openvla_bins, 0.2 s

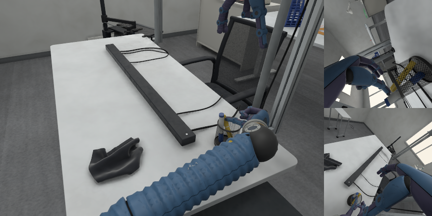R 191 -175 539, 0 82 57, -44 -51 74, 116, tips 15 -27 139, 24 111 142, 6 111 142, -8 31 71. L 252 32 761, -33 -19 92, -92 26 -28, 41, tips 15 -13 144, 24 -69 143, 6 -69 142, -9 -31 70. Camera 589, 0 -82 -57

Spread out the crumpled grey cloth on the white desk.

126 130 130 128 128 128 255 128 130 128 128 126 128 128 126 128 128 128 128 125 119 113 125 128 125 90 128 130 128 127 128 128 128 129 128 128 128 128
